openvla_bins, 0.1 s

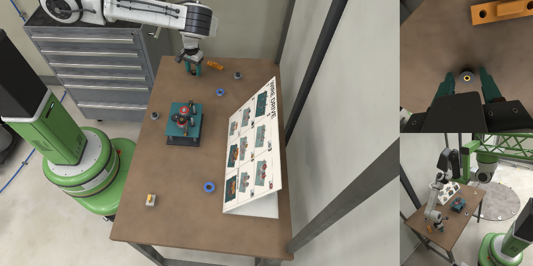R -31 -312 1321, 6 56 83, 85 41 -33, 50. Base. Camera 935, -6 -56 -83

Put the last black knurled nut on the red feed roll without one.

128 128 128 128 128 128 134 128 128 128
